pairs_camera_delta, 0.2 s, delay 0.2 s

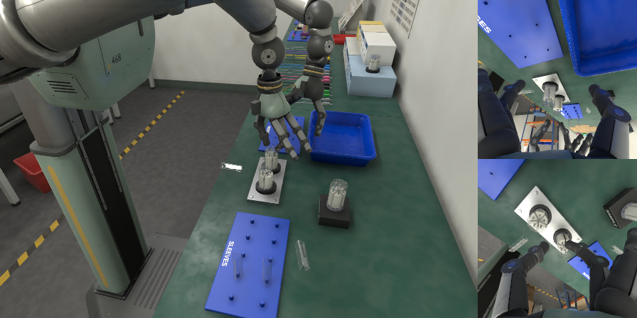R 88 -42 809, 9 85 52, 62 36 -69, 25, tips 0 -23 145, 23 103 129, 0 20 147, -23 101 131. L 184 -103 933, -20 93 30, 80 33 -50, 105, tips 0 62 145, 23 -102 129, 0 -61 147, -23 -102 129. Base. Camera 568, -3 -81 -58

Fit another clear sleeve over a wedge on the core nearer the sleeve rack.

R: position x=+0 y=+0 z=+0 grip=-1 thumb thumb_x=+0 thumb_y=+0 thumb_z=+0 index index_x=+0 index_y=+0 index_z=+0 middle middle_x=+0 middle_y=+0 middle_z=+0 ring ring_x=+0 ring_y=+3 ring_z=-2 | L: position x=+7 y=-16 z=+22 rotation rx=+0.1 ry=+0.0 rz=+0.0 grip=+1 thumb thumb_x=+0 thumb_y=+0 thumb_z=+0 index index_x=+0 index_y=+0 index_z=+0 middle middle_x=+0 middle_y=-1 middle_z=+0 ring ring_x=+0 ring_y=+0 ring_z=+0 | base forward=+0 left=-27 turn_left=+0.0
